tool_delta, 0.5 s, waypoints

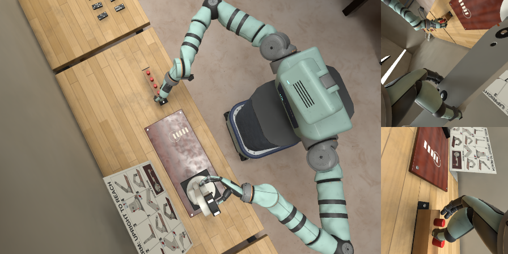R -139 1196 333, -46 87 19, -37 0 -93, 35, tips 12 16 104, 18 63 105, 4 63 105. L 61 942 -96, -88 0 -47, 47 0 -88, 66, tips 13 0 105, 18 -79 106, 4 -79 106. Base. Camera 2055, 0 99 14, 100 0 0

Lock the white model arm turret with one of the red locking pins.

R500500502500500500489t500505500i500494500m500494500 L499499500500500500485t499463495i499523499m500512500 B500500500
